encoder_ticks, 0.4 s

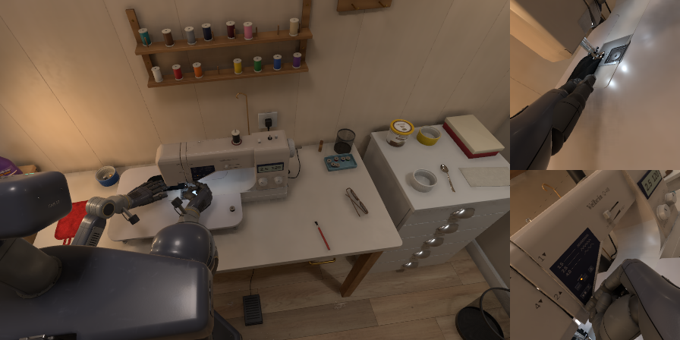R joints 29 -19 -40 111 -66 -30 137, 502 -160 898, 90 36 -25, 37 -93 0, 0, tips 21 44 80, 17 47 124, 6 43 74, -10 40 66, -22 38 60. L joints 16 13 -38 99 19 -64 -18, 491 29 797, 16 -6 -99, -76 63 -16, 29, tips 56 -104 74, 26 -144 97, 4 -153 102, -18 -145 98, -40 -123 85. Torso joints 543. Base. Camera -172 -343 1749, 64 -5 -77, -12 -99 -4
2374,1835,1598,3308,1298,1708,3603,0,21,44,80,17,47,124,6,43,74,-10,40,66,-22,38,60,2234,2199,1619,3169,2260,1325,1843,29,56,-104,74,26,-144,97,4,-153,102,-18,-145,98,-40,-123,85,543,0,0,2048

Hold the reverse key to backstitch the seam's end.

2371,1806,1611,3321,1274,1727,3615,0,22,44,80,15,59,128,6,43,74,-10,40,67,-22,39,59,2230,2203,1618,3166,2258,1316,1849,27,56,-104,74,26,-143,97,4,-149,108,-18,-145,98,-40,-122,85,543,0,0,2048
